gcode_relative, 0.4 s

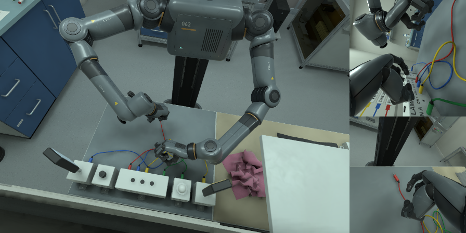R 380 -156 69, 9 -13 -99, -63 76 -16, 11, tips 17 27 108, 26 66 109, 6 44 75, -13 40 66. L 585 -110 99, 43 -55 -71, 47 81 -34, 11, tips 17 -27 107, 26 -66 109, 6 -44 75, -13 -40 66. Base. Camera 782 -77 793, -51 1 -86, -10 99 7

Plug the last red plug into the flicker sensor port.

T1 G91 G1 X-32.5 Y15.8 Z-15.0 A-3.4 B11.0 C-25.7 S11.0
T2 G91 G1 X0.0 Y0.0 Z0.0 A0.0 B0.0 C0.0 S11.6
